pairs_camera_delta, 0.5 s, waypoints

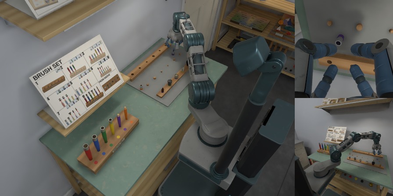R 184 -377 1725, -5 44 90, -98 16 -14, 42, tips 0 -31 157, 31 0 157, 0 30 158, -31 0 157. Base. Camera 1184, 0 -65 -76

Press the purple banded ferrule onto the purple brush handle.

position x=+9 y=-8 z=+34 rotation rx=+0.5 ry=+0.3 rz=+0.8 thumb thumb_x=+0 thumb_y=+0 thumb_z=+0 index index_x=+0 index_y=+0 index_z=+0 middle middle_x=+0 middle_y=+1 middle_z=-1 ring ring_x=+0 ring_y=+0 ring_z=+0
